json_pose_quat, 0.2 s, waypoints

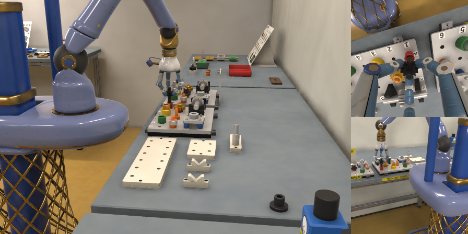R 339 305 81, -1 0 -100, 71 71 0, 25, tips 0 -20 146, 18 10 146, -18 10 145. Base. Camera 578 -1182 446, -14 94 -30, 99 14 -1
{"arm": {"position": [0.339, 0.305, 0.081], "rotation": [0.004, -0.382, -0.924, 0.000], "gripper": 0.025, "thumb": [0.000, -0.020, 0.146], "index": [0.018, 0.010, 0.146], "middle": [-0.018, 0.010, 0.145]}, "base": [0.000, 0.000, 0.000]}

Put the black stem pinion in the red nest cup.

{"arm": {"position": [0.340, 0.306, 0.077], "gripper": 0.010, "thumb": [0.000, -0.003, 0.138], "index": [0.000, -0.003, 0.135], "middle": [0.000, -0.003, 0.135]}}
